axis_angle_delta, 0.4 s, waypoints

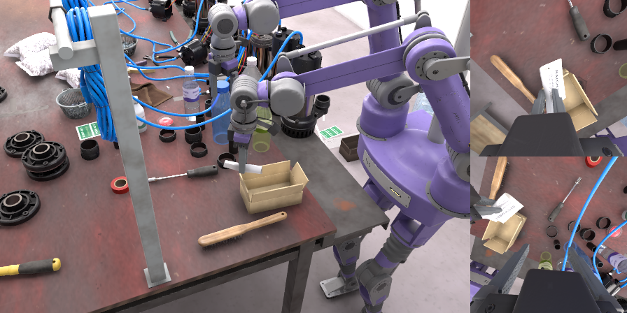R 501 -259 282, 1 0 -100, 35 -94 0, 76. L 511 -81 170, 1 0 -100, -56 -83 0, 13. Camera 853 718 972, -28 -70 -66, -93 37 0

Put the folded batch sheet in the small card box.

right position: 0.0 0.0 0.0
left position: -9.6 0.8 -0.3; rotation: 0.00 0.01 1.00 28.0; gripper: 1.3
